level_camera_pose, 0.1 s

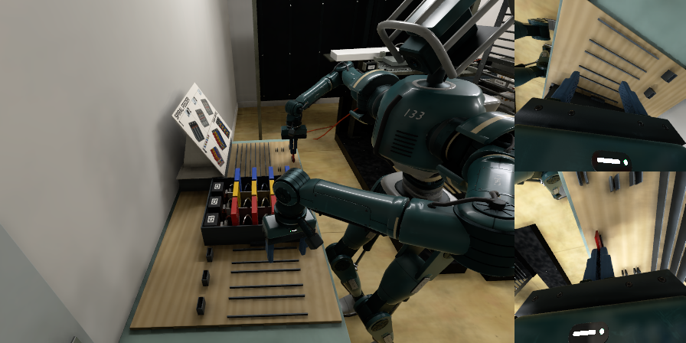R 138 618 1105, 1 100 0, -100 1 0, 3. L 46 529 440, -4 100 5, -96 -3 -26, 72. Base. Camera 678, -3 55 84, 100 5 0
R535654526501600500400501500003 L511632360496600505404497474072 B500500500

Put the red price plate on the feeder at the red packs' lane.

R535653526501600500400501500000 L511632360496600505403497474072
